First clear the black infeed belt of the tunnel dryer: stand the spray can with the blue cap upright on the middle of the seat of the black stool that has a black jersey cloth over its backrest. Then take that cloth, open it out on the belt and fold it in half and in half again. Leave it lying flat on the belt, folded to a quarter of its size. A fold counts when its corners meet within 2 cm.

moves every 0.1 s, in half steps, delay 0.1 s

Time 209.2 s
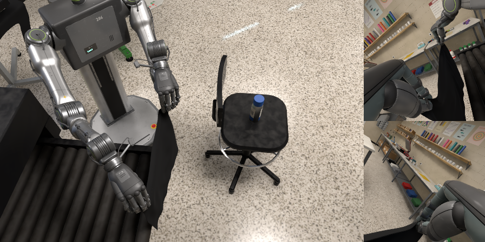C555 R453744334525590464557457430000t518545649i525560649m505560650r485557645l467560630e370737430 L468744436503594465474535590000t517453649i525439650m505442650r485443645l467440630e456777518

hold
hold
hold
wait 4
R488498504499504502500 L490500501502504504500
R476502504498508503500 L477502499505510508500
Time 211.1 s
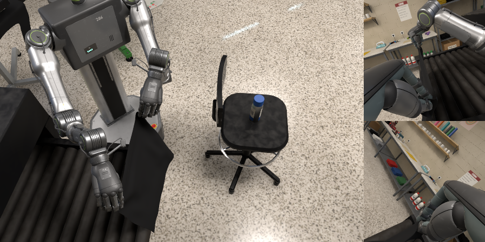C555 R427750336499591459544464418000t518545649i525560650m505560650r485557645l467560630e361752430 L441750436463592485503517598000t517453649i525438650m505442650r485443645l467440630e456775516

R432516513500524519500 L432516509511532531500
R434516514500524519500 L432518509511532531500
R434518514500524519500 L431518511509532530500
R432520513498524518500 L430520509508532531500
R430518512499522516500 L427522510508532531500
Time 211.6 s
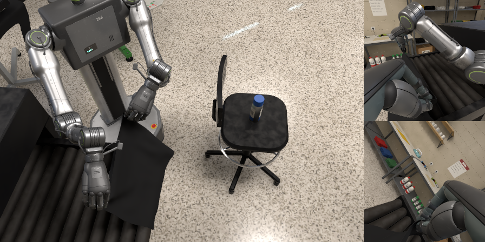C555 R411754338480590460533468411000t518545649i525560650m505560650r485557645l467560630e359759431 L425754438443582504524512596000t517453649i525438650m505442650r485443645l467440630e453776516

R430520512499520516500 L427524510510530533500
R436526511499520516500 L434528510509528530500
R446534510500518514500 L444532509508526529500
R461544508500514512500 L462540507507524526500
R477552506499512509500 L475548505508520522500
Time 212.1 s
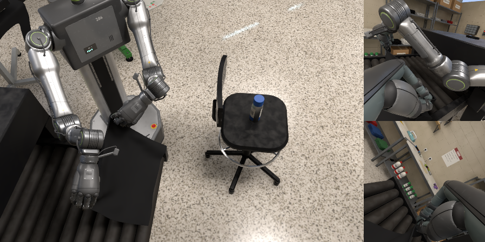C555 R397761340465587464523471407000t518545649i525560650m505560650r485557645l467560630e355765433 L410760440429567523541513590000t517453649i525438650m505442650r485443645l467440630e446779516

R491556503 L490548505505516515500
R499552502498504503500 L498544503502510508500
R501544503 L505534503501506503500
R503534502 L505526503499502497500
R503518502498500499500 L504514505
